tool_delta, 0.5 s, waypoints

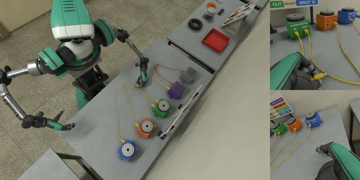R -351 1017 266, 47 57 68, 65 29 -70, 96, tips 15 -12 123, 21 106 124, 4 106 125, -13 107 122, -28 104 102. L 131 1193 618, -46 82 -33, -60 -1 80, 2, tips 16 -35 125, 16 -60 126, 7 -44 74, -10 -40 67, -21 -39 60. Base. Camera 1207, 8 90 43, 100 -9 0

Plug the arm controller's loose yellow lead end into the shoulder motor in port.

R500500500t500500500 L520497474500500492498t500491497i502508497m500500497r500500497l500500497 B500500500
